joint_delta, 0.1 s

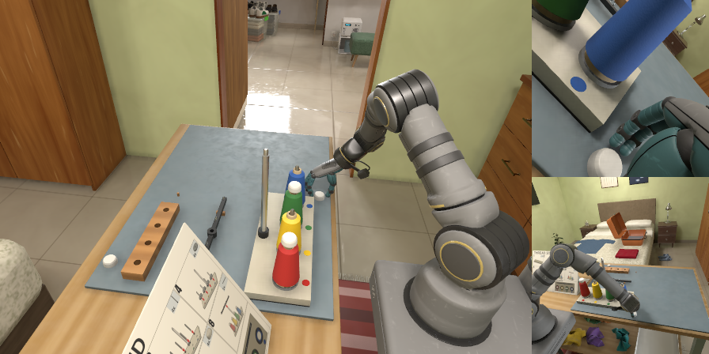R joints 48 46 -31 99 77 58 -125, 285 -390 27, 0 0 -100, 100 1 0, 34, tips 13 16 105, 18 62 106, 4 63 105. Torso joints 530. Base. Camera 352 420 662, 9 -80 -59, -99 -13 3

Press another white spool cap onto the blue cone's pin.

R502506504500505497494491t500504500i500493500m499495500 B500500500
